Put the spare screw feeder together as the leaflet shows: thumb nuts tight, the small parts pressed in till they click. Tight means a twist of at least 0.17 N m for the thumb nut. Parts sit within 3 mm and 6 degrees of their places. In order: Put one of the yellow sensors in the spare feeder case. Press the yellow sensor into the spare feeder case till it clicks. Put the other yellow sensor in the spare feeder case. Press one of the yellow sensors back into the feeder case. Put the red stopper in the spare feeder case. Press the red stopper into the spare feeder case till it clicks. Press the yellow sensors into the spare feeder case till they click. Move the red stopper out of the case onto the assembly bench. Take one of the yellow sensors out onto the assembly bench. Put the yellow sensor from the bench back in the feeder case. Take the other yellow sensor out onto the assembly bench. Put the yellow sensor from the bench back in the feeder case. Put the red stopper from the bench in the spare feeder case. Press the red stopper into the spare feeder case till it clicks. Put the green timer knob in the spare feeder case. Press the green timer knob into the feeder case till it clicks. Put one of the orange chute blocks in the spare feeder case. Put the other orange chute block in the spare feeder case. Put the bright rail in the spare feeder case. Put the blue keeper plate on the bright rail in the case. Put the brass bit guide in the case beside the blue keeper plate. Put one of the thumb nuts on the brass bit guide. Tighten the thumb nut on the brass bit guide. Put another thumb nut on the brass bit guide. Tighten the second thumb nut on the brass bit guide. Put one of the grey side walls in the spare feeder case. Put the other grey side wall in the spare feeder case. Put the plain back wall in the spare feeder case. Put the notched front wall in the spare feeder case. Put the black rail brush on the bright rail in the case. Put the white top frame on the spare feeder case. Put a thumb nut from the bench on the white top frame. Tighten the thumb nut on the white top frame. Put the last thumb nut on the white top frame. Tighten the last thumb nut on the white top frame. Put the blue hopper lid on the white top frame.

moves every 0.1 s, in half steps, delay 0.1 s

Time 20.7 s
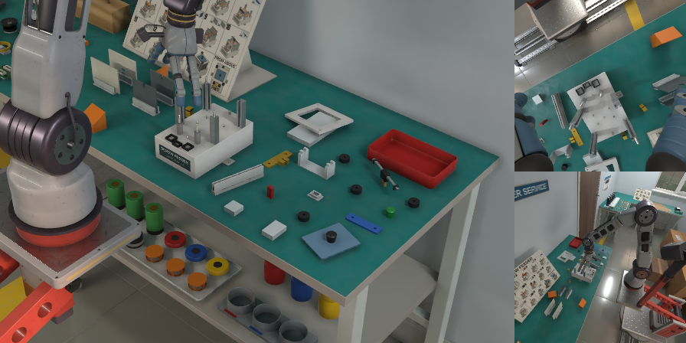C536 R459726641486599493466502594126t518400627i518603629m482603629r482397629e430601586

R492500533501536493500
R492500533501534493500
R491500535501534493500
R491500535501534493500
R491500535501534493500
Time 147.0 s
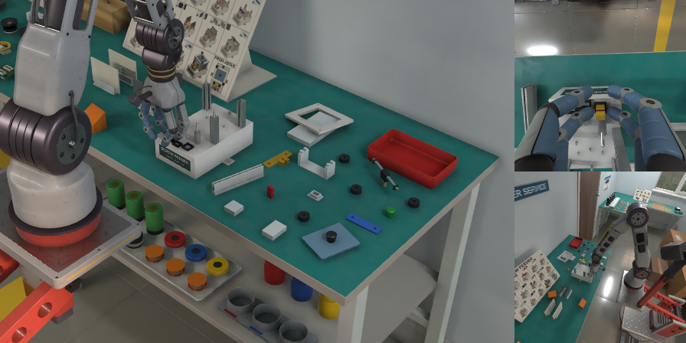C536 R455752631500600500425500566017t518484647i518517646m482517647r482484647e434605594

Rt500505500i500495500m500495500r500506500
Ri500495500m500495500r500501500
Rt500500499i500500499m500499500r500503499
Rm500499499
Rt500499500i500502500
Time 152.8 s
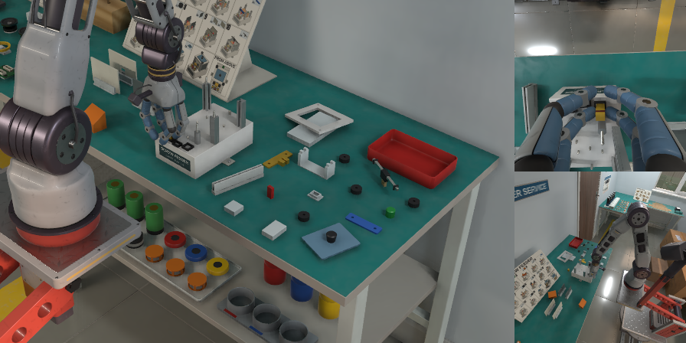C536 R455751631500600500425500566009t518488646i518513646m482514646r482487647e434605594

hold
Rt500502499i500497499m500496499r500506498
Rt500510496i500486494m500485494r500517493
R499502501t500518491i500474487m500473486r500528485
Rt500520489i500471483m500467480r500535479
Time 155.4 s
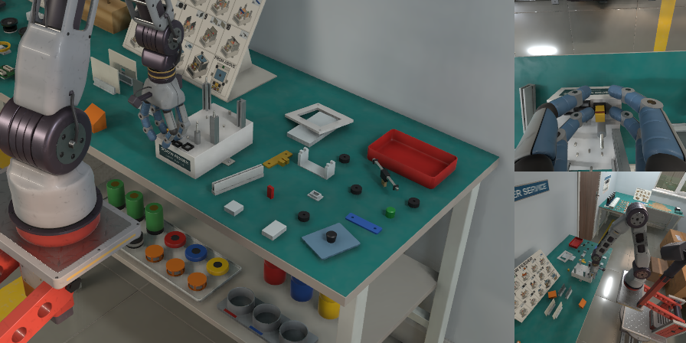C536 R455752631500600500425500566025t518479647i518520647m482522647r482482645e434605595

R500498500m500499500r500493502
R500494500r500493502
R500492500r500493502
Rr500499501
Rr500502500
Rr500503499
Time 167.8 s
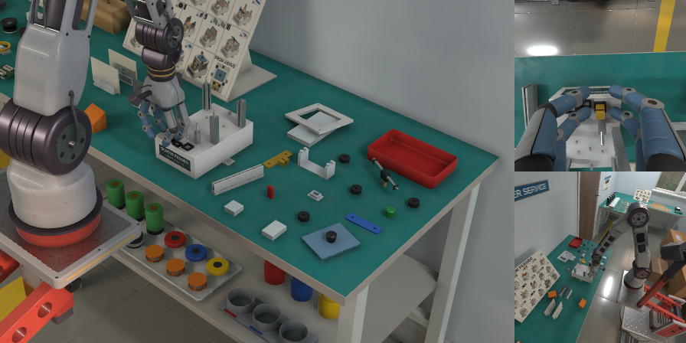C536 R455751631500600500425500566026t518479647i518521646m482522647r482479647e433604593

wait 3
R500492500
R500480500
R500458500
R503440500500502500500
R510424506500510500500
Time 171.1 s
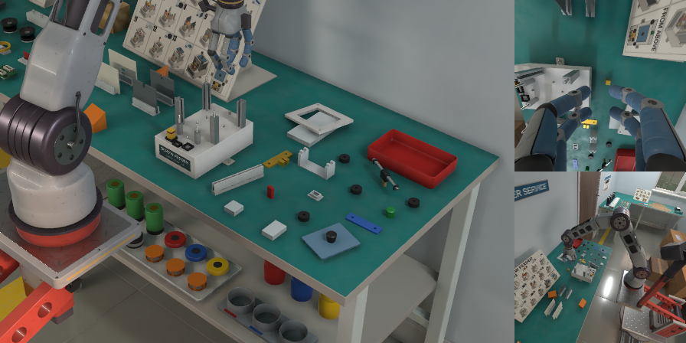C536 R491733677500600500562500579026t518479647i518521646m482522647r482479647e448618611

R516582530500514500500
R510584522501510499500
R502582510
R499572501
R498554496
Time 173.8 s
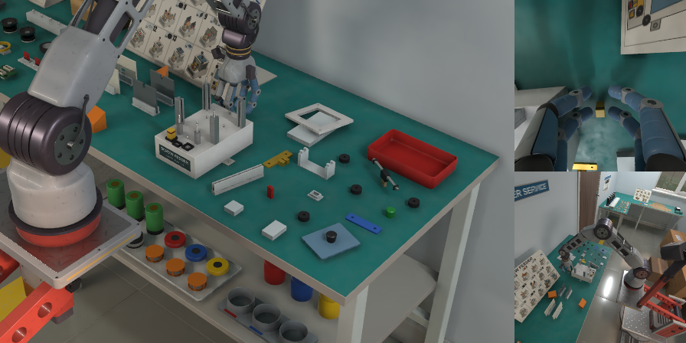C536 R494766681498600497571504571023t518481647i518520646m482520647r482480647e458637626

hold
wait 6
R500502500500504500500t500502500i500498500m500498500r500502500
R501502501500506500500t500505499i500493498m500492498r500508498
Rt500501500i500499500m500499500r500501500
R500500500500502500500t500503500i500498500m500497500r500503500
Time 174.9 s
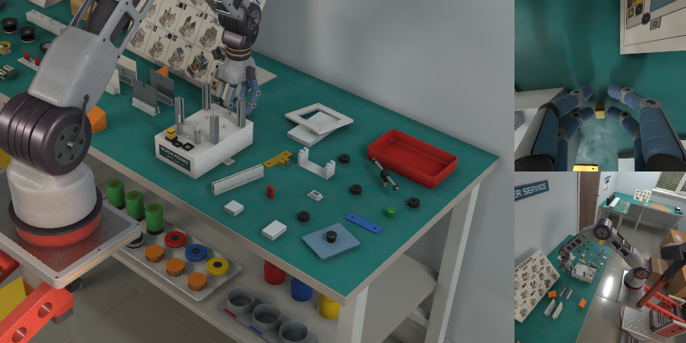C536 R494766681497600498573504569017t518484646i518516646m482516646r482484646e458638626

Rt500504501i500498501m500497501r500503501
Rt500504500
Rt500505500i500496500m500496500r500505500
Ri500496500m500499500r500501500
Rt500506498i500491497m500489496r500511496
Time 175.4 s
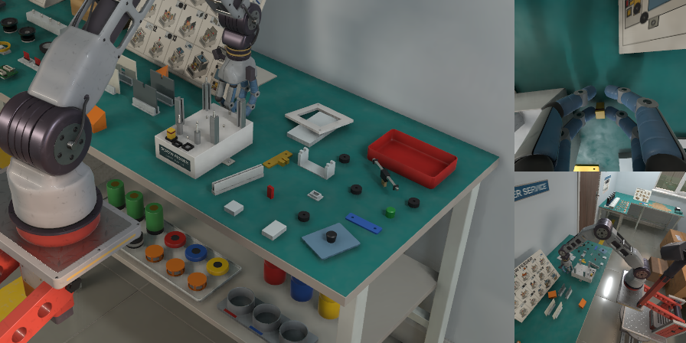C536 R494766681497600498573504568009t518489647i518513646m482514647r482486647e458638626

Rt500515492i500478489m500475488r500525487
Rt500520488i500472483m500467481r500533480
Rt500513493i500481489m500472485r500528485
Rt500510494i500485492m500475487r500525487
Rt500510495m500476488r500524488
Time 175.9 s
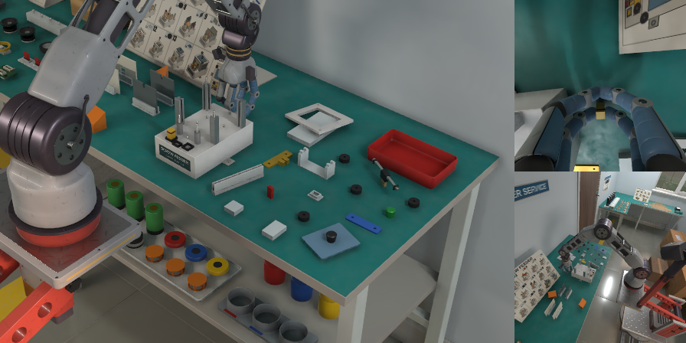C536 R494766681497600498573504568000t518495644i518505643m482512646r482488646e458638626

Rt500510495i500486493
hold
Rt500510495
Rt500509495m500477488r500523489
Ri500487493
Rm500477489
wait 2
R500492500
R499480501
R500458503
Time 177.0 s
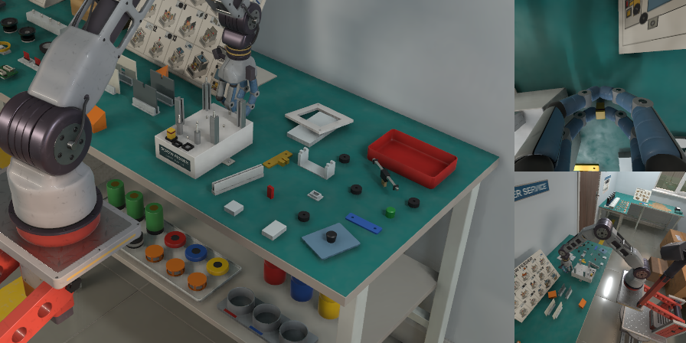C536 R494765681497600498573504568000t518494644i518505643m482512646r482488646e458637626

R499438504
R502418504
R503408503
R502406494500496500500
R499406483500492500500
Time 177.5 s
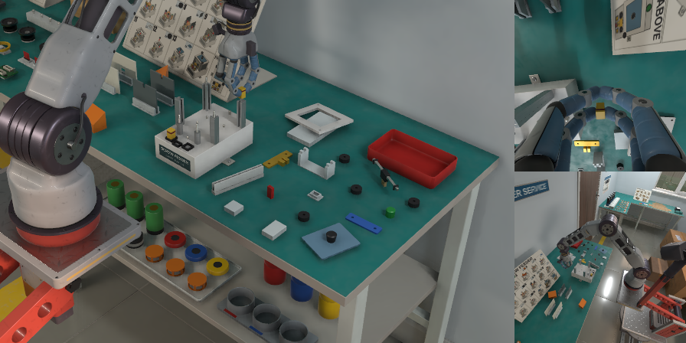C536 R494745682498600498572503569000t518494644i518505643m482512646r482488646e453627619

R497412470501484499500
R496414462503478497500
R493426456503472497500
R490438457503470497500
R486462458501468499500
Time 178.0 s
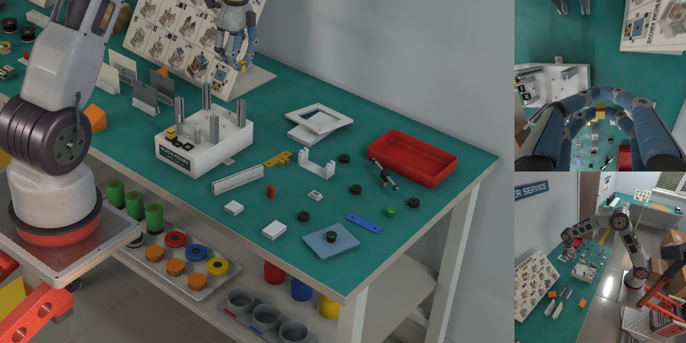C536 R493725672500600500558500582000t518494644i518505643m482512646r482488646e446614606

R484482461500464500500
R481498461499462501500
R479502460500462500500
R479502460500462500500
R479502460500462500500
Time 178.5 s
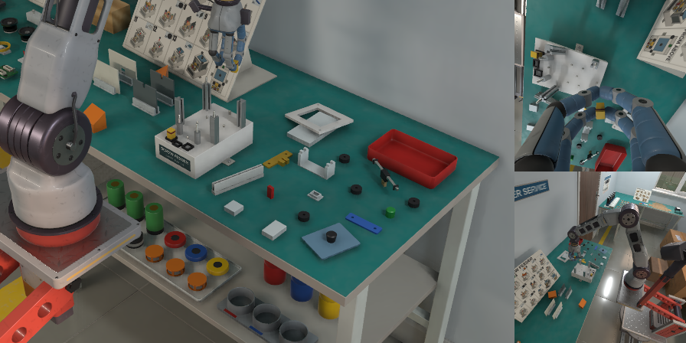C536 R488723663501600501529499596000t518494644i518505643m482512646r482488646e442609598

R479502460499462501500
R479500460500462500500
R479502460500462500500
R478500459500462500500
R479502460499462501500
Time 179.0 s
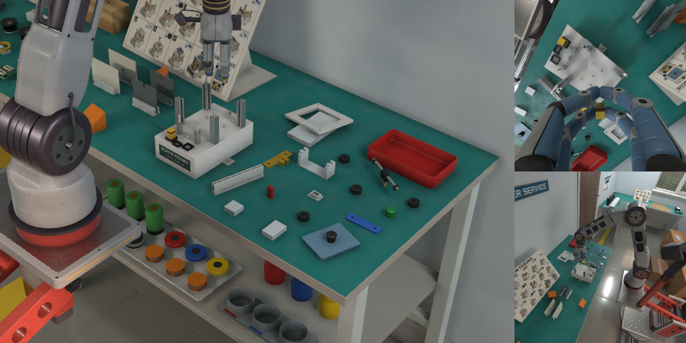C536 R482724653500600501496499600000t518494644i518505643m482512646r482488646e437604591

R479500460499462501500
R478502462500462500500
R475502462500462500500
R477502463499462499500
R478500462499462499500
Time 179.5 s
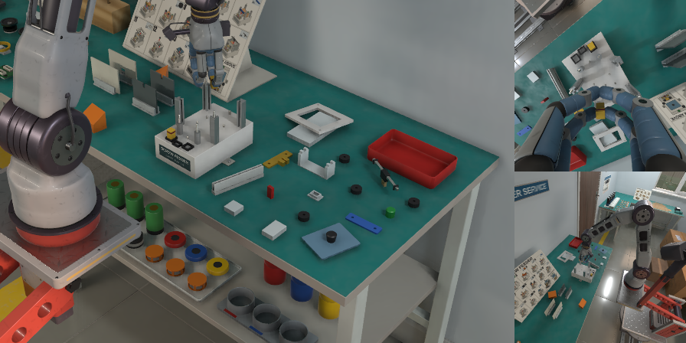C536 R476724643500600500464500593000t518494644i518505643m482512646r482488646e433601584

R478500462500462500500
R479502460500462500500
R479508457499462501500
R476514455500464500500
R473532452500470500500
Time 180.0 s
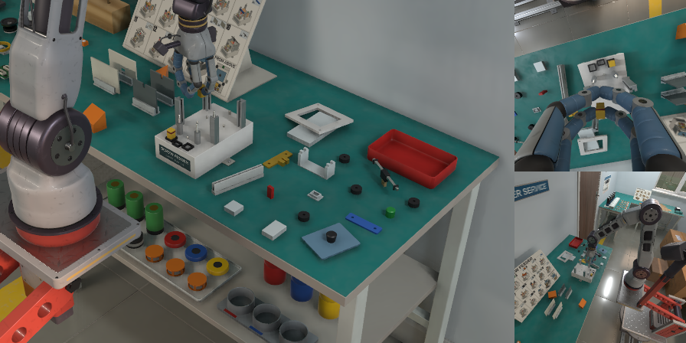C536 R471726633500600501435500576000t518494644i518505643m482512646r482488646e429599578

R470548449500476497500
R473566452500480497500
R476572460501484499500
R487576475
R494570489
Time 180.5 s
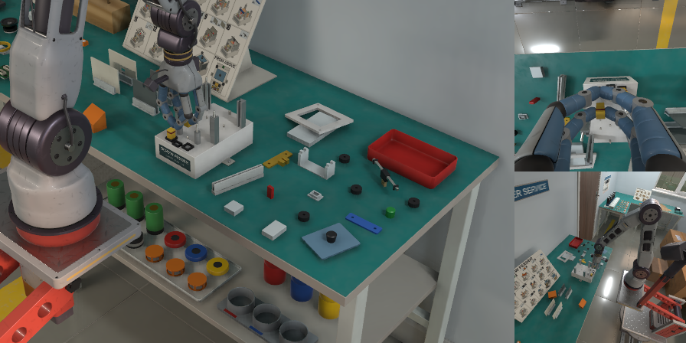C536 R465741623501600501424500565000t518494644i518505643m482512646r482488646e431600581

R500554497
R500534500
R500516500
hold
R500500500
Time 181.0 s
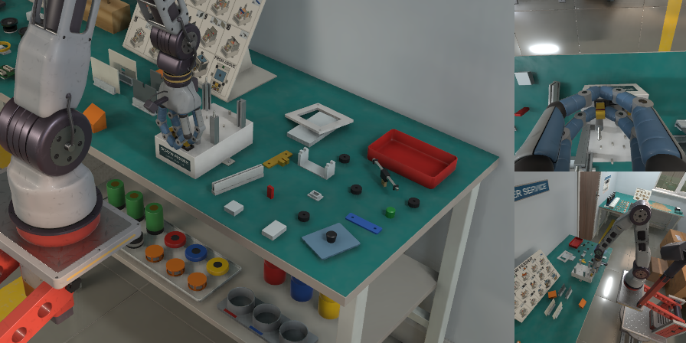C536 R465749622501600501424500565000t518494644i518505643m482512646r482488646e437603587

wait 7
R500502500
hold
R500504500
R500504500
R500506500
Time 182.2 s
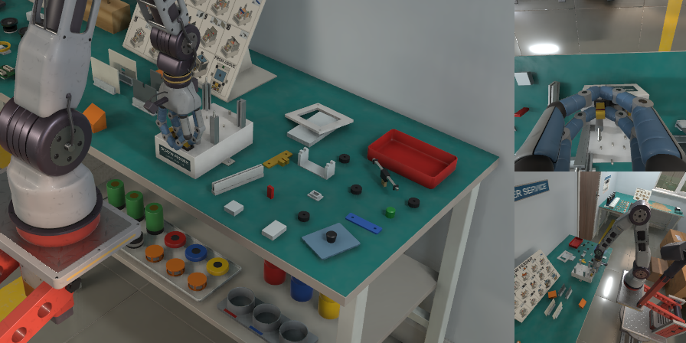C536 R465750622501600501424500565000t518494644i518505643m482512646r482488646e437603588

hold
hold
hold
hold
hold
hold
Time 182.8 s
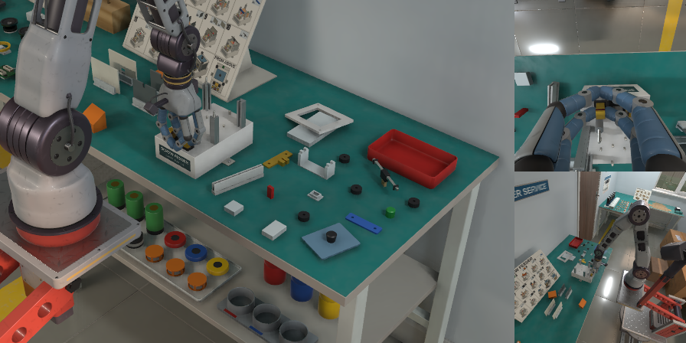C536 R465750622501600501424500565000t518494644i518505643m482512646r482488646e437603588

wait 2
R500502500
R500504500
R500506500
R500508500
R500510500m500477489
R500510500i500486493m500477489
R500508500m500477488
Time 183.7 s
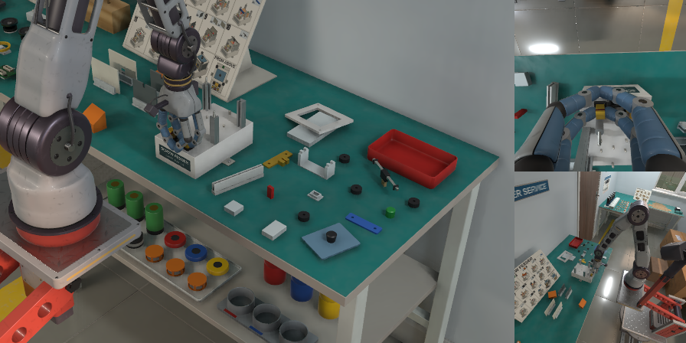C536 R465752622501600501424500565000t518494644i518505643m482512646r482488646e438604589

R500510500
R500510500
R499512499t500510494i500486492r500524488
Rt500511494i500485491m500476488r500525487
Ri500483491m500475487r500526487
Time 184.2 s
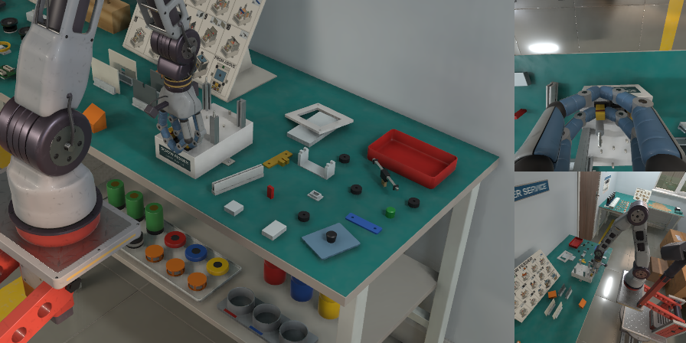C536 R465752622502600502424500565000t518495644i518505643m482512645r482488645e439604589

Rt500514493i500481489m500471485r500529485
Rt500515492i500479488m500470484r500531484
Rr500531483
R499508501r500530484
R499504501t500514492i500480488m500471484
R500502500i500481489m500472485r500529485
R500500500t500513492
R500498500
hold
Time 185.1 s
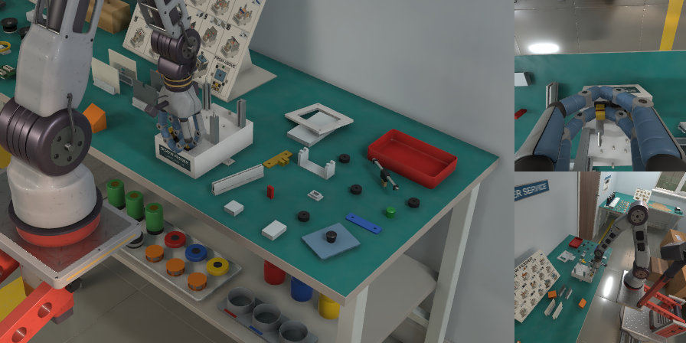C536 R465752622501600501424500565000t518495644i518505643m482512645r482488646e438604589

Rr500530484
Rt500514492i500479488m500470483r500531483
Rt500515492
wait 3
Rt500514492i500480488m500470484r500530483
Rm500471484
Ri500480489r500530484
Ri500481489r500529484
R499498501
R499496501t500513492
hold
Rt500513493m500472485
Rt500514492i500480488m500471484r500530483
Ri500479488m500470483r500531483
Ri500480488
Rm500471483
hold
Rm500471484r500530483
hold
Ri500480489
R500496500
hold
Ri500481489m500472484r500530484
R499498499t500513493
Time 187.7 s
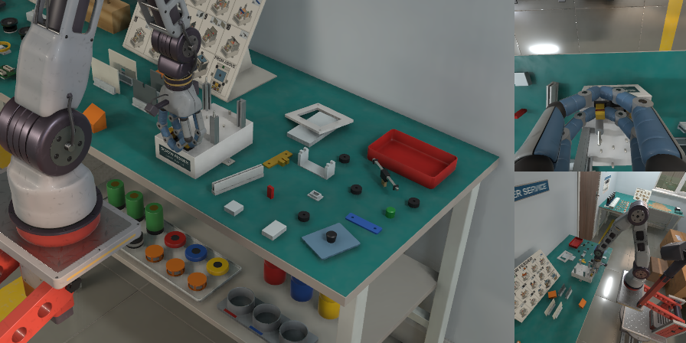C536 R465751623501600501424500565000t518495644i518505643m482511646r482488646e438604589

hold
hold
Rr500529484
hold
Rm500472485
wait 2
Rr500529485
hold
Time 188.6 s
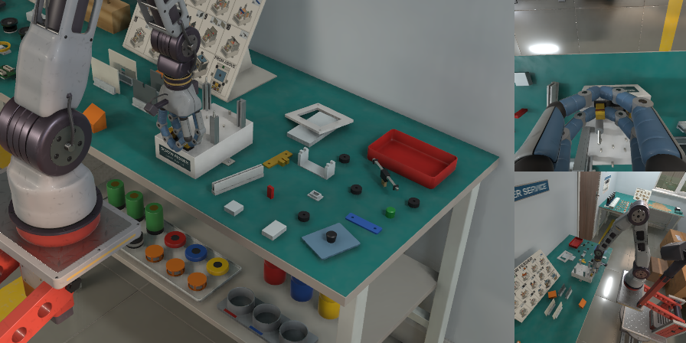C536 R465751622501600501424500565000t518495644i518505643m482511646r482488646e438604589

R500498500i500482490
hold
R500496500m500473485
hold
Rr500528485
hold
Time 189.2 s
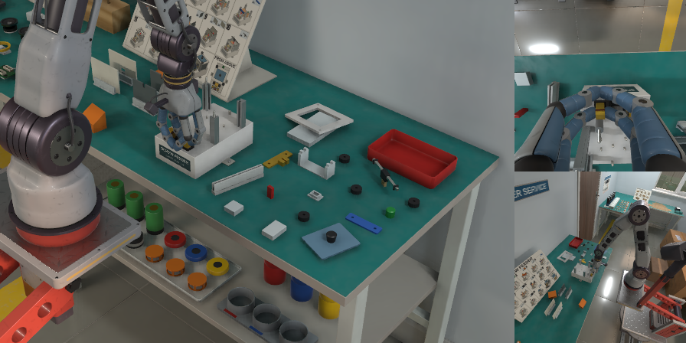C536 R465750622501600501424500565000t518495644i518505643m482512646r482488646e437603588

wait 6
R500498500
R501496501
R501494501
R500494500
R500494500
R500498500
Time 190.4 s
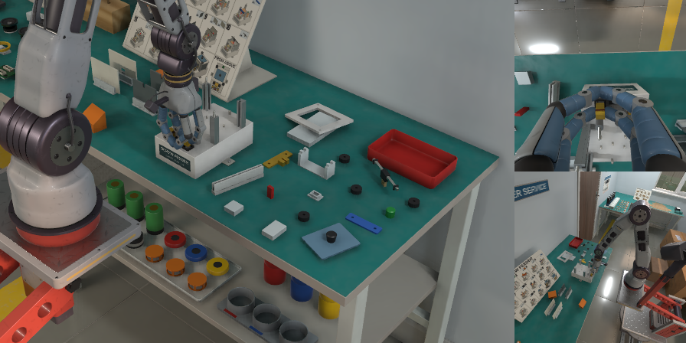C536 R465749622501600501424500565000t518495644i518505643m482512646r482488646e437603587

R500502500
R501506499
R500506500
R500506500
hold
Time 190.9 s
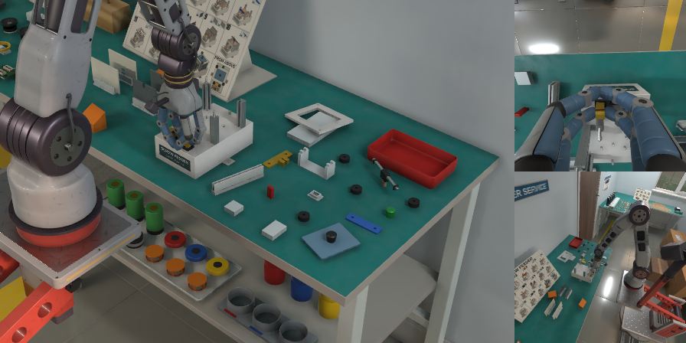C536 R465750623501600501424500565000t518495644i518505643m482512646r482488646e437603588

hold
hold
R500502500
R500504500
R500506500
R499506499
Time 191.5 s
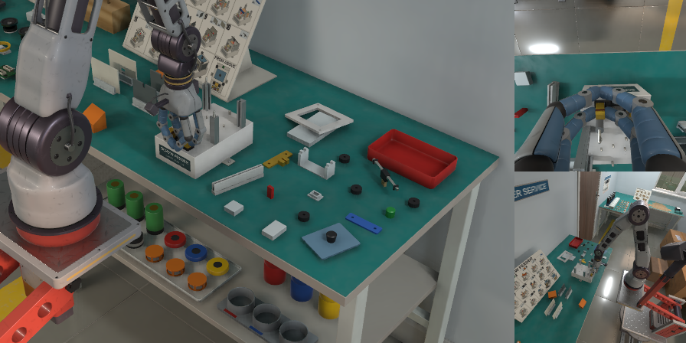C536 R465751622501600501424500565000t518495644i518505643m482512646r482488646e438604589

R499508499
R499508499
R500510500
R500510500
R500512500i500481489m500472485r500529485
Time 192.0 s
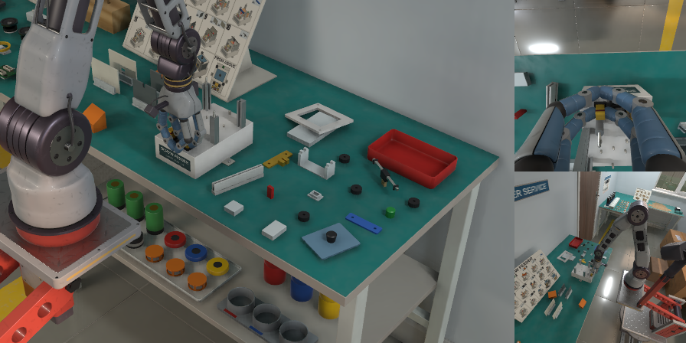C536 R465752622501600502424500565000t518495644i518505643m482511645r482488646e439604589

R499514499m500472485r500529485
Rt500514492i500480488m500471484r500530484
hold
Rt500515492i500479488m500470484
Rr500531483
Rt500515491i500479487m500470483
R500510500
R500508500t500514492i500479488m500470484
R500504500
R500502500t500515491
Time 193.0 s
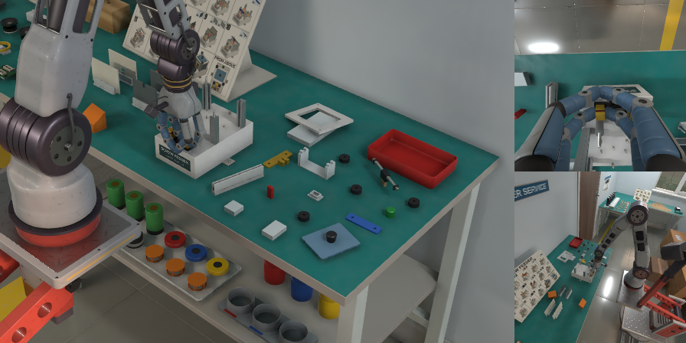C536 R465752622502600502424500565000t518495644i518505643m482512645r482488645e438604589

Rm500470483
Rt500515492m500470483
Rt500514492
Rm500470484
Ri500480488r500530484
Rm500471484
Rt500508495i500487493m500478489r500522489
Rt500497500i500501500m500494497r500507497
Rt500489503i500511504m500505501r500496501
Rt500489503i500513504m500506501r500494501
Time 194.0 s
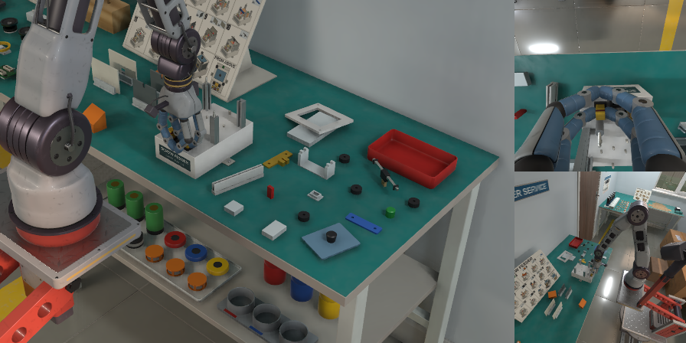C536 R465752622501600502424500565000t518492644i518506643m482513645r482487646e439604589

Rm500506501r500494501
R500500500i500505501
Rr500499500
Rm500502501
R500492500m500502501
